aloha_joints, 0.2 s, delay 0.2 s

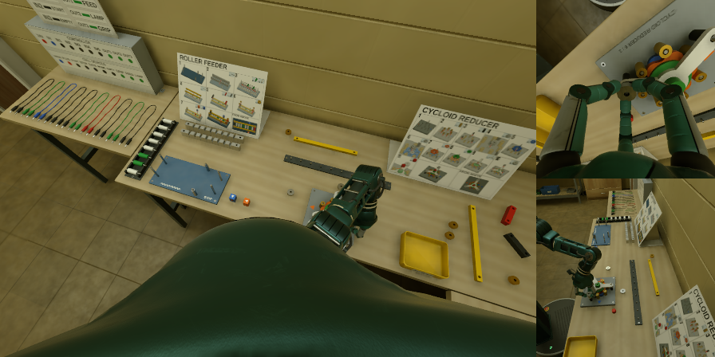R joints 45 30 50 -30 -107 -50, 329 -327 75, 0 -1 -100, 100 6 0, 21, tips 0 -17 151, 17 10 151, -18 10 151. Torso joints 825. Base. Camera 93 -5 902, 48 -4 -88, -8 -100 0
[0.788, 0.527, 0.881, -0.530, -1.870, -0.880, 0.14, 0.000, -0.017, 0.151, 0.017, 0.010, 0.151, -0.018, 0.010, 0.151, 0.825, 0.000, 0.000, 0.000]

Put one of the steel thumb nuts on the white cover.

[0.909, 0.693, 0.569, -0.042, -1.954, -0.068, 0.04, -0.001, 0.009, 0.137, -0.017, -0.004, 0.127, 0.018, -0.010, 0.122, 0.825, 0.000, 0.000, 0.000]
